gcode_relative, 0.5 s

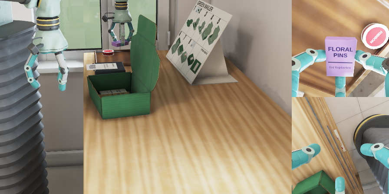R 444 -238 951, 0 0 -100, -87 50 0, 74, tips 0 -45 147, 39 23 146, -39 22 147. L 337 650 857, 0 0 -100, -99 12 0, 44, tips 0 32 146, 28 -16 146, -23 -13 145. Base. Camera 1042 -1345 1355, -27 90 -34, 96 28 0

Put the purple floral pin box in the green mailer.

T1 G91 G1 X0.0 Y0.0 Z0.0 A0.0 B0.0 C0.0 S74.0
T2 G91 G1 X9.5 Y-78.0 Z18.1 A0.0 B-0.2 C-15.1 S29.3
